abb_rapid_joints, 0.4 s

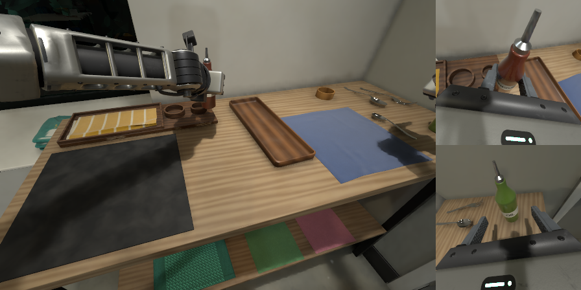R joints 100 98 -98 92 30 -78 80, 344 -745 909, 15 -85 -50, -99 -17 0, 93. L joints 109 -7 -117 66 -121 34 -104, 622 -165 915, 75 -43 -50, -49 -87 0, 41. Torso joints 255. Base. Camera 121 -27 1138, 73 -24 -64, -31 -95 0
T_ROB_R: MoveAbsJ [100.3,98.0,-97.8,92.5,30.2,-78.2,80.3], vmax, fine, tool0;
T_ROB_R: g_MoveTo 93.4;
T_ROB_L: MoveAbsJ [109.2,-7.4,-117.3,66.3,-120.8,33.8,-103.8], vmax, fine, tool0;
T_ROB_L: g_MoveTo 41.2;
Set_torso [255.3];
Set_base [0.0,0.0,0.0];

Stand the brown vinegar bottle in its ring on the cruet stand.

T_ROB_L: MoveAbsJ [104.8,-11.1,-118.4,52.3,-114.4,32.1,-112.7], vmax, fine, tool0;
T_ROB_L: g_MoveTo 31.3;
